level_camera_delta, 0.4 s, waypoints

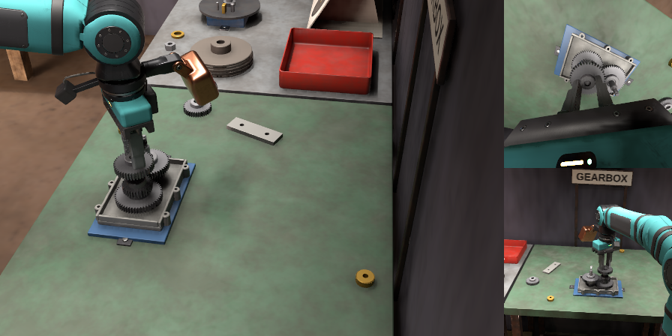R -199 609 809, 0 100 0, -46 0 89, 26. Camera 1563, -1 62 79, 100 1 0

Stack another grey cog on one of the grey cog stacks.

R500507500500500500474
